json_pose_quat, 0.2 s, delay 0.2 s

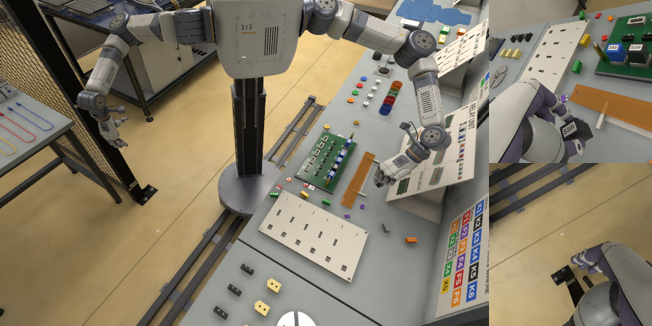R 62 -582 102, -66 24 -71, 67 -24 -70, 96, tips 15 -12 123, 21 106 124, 4 106 125, -13 107 122, -28 104 102. L 511 384 106, 0 1 -100, -16 99 1, 7, tips 15 -32 124, 15 -63 125, 7 -45 62, -10 -43 56, -22 -42 51. Base. Camera 984 -191 910, -62 9 -78, 17 99 -2
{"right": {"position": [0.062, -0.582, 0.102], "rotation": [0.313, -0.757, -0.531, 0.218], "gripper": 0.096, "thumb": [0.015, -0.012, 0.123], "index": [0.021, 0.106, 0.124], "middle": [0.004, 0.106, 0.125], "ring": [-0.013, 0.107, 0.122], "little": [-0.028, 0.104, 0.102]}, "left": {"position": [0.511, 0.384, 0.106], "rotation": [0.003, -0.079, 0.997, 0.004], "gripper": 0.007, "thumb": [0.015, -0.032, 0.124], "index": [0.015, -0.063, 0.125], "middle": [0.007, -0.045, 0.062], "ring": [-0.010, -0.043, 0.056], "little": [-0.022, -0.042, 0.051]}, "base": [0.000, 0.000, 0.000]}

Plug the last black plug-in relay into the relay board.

{"right": {"position": [0.062, -0.582, 0.101]}, "left": {"position": [0.394, 0.371, 0.106], "rotation": [-0.001, 0.160, 0.987, -0.003], "gripper": 0.000, "thumb": [0.017, -0.046, 0.120], "index": [0.017, -0.050, 0.121], "ring": [-0.010, -0.042, 0.056]}}
